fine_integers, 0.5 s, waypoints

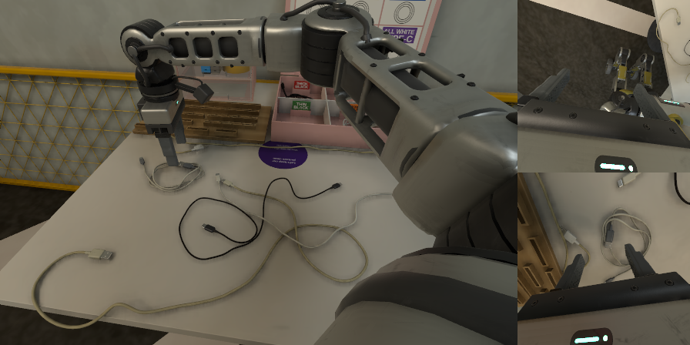R 550 -194 41, 0 0 -100, -78 62 0, 70. L 234 330 411, 0 0 -100, 0 -100 0, 110. Base. Head -40 42. Camera 104 -54 361, 57 -48 -67, -64 -77 0
55032,-19445,4119,13683,-28240,-40,6987,23356,32964,41149,31396,24,38,11000,0,0,0,-6956,7329

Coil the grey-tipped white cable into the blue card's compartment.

51977,-16952,3474,13938,-28192,-80,3387,23356,32975,41126,31393,17,33,11000,0,3,2,-6947,7324
